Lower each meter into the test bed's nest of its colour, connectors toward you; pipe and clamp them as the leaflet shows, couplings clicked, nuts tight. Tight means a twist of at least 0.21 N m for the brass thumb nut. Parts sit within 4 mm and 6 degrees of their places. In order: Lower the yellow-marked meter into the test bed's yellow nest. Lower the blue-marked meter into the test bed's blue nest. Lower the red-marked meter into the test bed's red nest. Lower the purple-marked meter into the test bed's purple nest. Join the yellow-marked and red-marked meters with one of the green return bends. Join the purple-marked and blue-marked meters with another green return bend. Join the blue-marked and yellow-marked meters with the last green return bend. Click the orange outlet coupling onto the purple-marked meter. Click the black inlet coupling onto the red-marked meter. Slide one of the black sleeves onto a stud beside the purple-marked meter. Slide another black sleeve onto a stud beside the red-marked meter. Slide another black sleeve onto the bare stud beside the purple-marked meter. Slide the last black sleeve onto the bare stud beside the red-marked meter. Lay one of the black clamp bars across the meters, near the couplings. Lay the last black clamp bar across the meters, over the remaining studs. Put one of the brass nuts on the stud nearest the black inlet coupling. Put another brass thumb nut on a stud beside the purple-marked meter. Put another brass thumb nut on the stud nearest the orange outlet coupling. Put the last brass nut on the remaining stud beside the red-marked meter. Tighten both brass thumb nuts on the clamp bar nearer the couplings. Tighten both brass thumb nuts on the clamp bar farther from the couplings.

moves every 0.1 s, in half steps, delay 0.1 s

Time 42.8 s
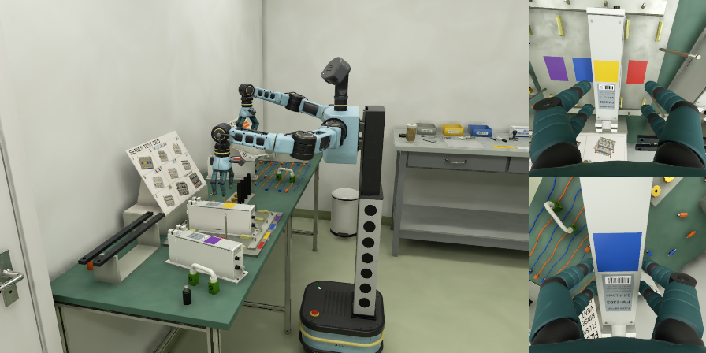C518 R467612793502600499415501448051t519467630i519534631m481534631r481467631e532577823 L459633621498600500480499402069t519542631i519457631m481457631r481542631e538591613

B502521571
B503521573
B502519570
Rt500530491i500452476m500452476r500547477 B502517562
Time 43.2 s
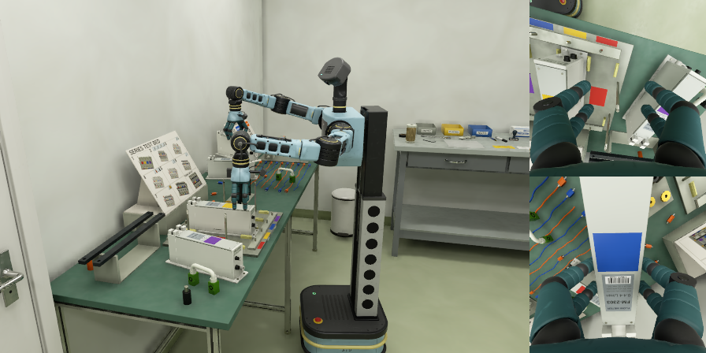C518 R456612761502600500425502434051t519467630i519534631m481534631r481467631e517577806 L478633590498600500498500400069t519542631i519457631m481457631r481542631e555591598

B502514550
B502510535
B501505518
B501503511
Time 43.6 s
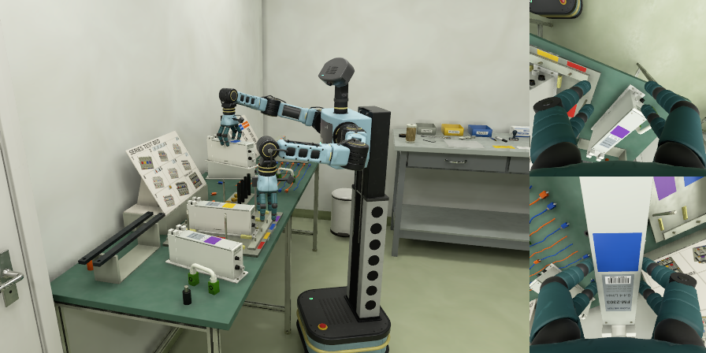C518 R451612732502600501436502423051t519467631i519534631m481534631r481467631e504577786 L499633567498600500513500401069t519542631i519457631m481457631r481542631e574591587

B503505518
B505508535
B507512551
B509515563
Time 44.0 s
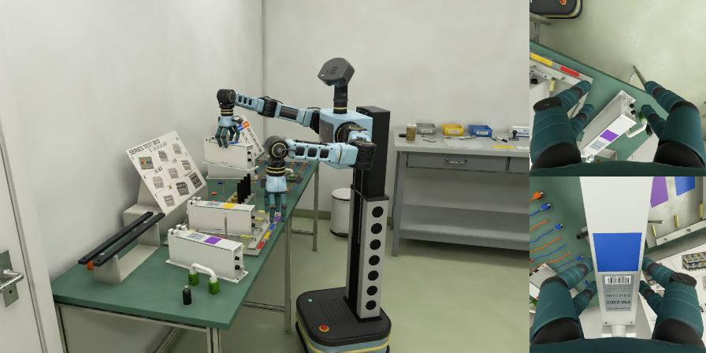C518 R449613725502600500440501420051t519467631i519534631m481534631r481467631e499577779 L506632562498600499519499402069t519542631i519457631m481457631r481542631e579591584

B511518570
B511518573
B510518571
B509516564
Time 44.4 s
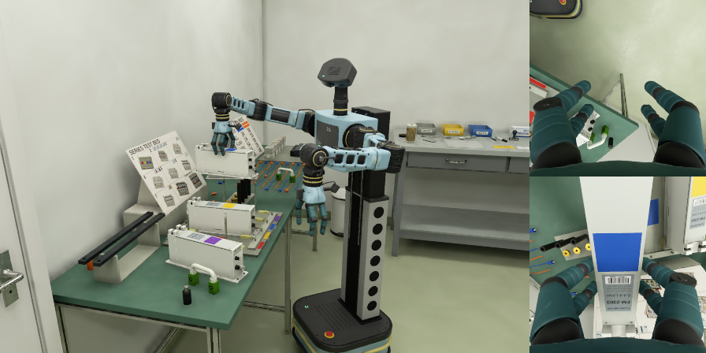C518 R448613682502600501459502409051t519467631i519534631m481534631r481467631e484577745 L538634536498600499539500408069t519542631i519457631m481457631r481542631e608591575

B508513553
B506509539
B503505522
hold
